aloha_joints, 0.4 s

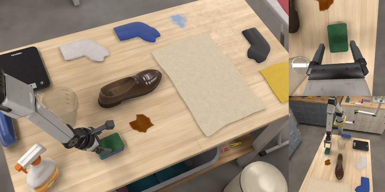R joints 11 36 123 151 18 16, 574 -63 75, 60 4 -80, 7 -100 0, 68. Camera 395 -514 1165, 30 44 -85, 90 -42 10
[0.198, 0.636, 2.154, 2.629, 0.322, 0.276, 1.00]

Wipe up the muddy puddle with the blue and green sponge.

[0.196, 0.669, 2.135, 2.650, 0.333, 0.255, 1.00]
